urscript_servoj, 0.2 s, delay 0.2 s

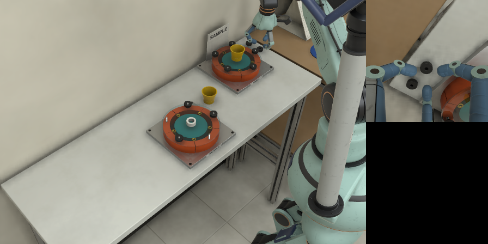R joints 41 51 72 6 52 -135, 456 -408 876, 0 0 -100, -1 100 0, 39, tips 0 -27 133, 23 14 132, -24 14 132. Torso joints 288. Base. Camera -186 945 1932, 42 -55 -72, -79 -61 1
servoj([0.7107, 0.8890, 1.2512, 0.1035, 0.9098, -2.3553])
rq_move(186)
set_thumb([0.000, -0.027, 0.133])
set_index([0.023, 0.014, 0.132])
set_middle([-0.024, 0.014, 0.132])
set_torso([0.288])
set_base([0.000, 0.000, 0.0000])

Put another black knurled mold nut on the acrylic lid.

servoj([0.7067, 0.9071, 1.2334, 0.1031, 0.9092, -2.3512])
set_middle([-0.024, 0.013, 0.133])
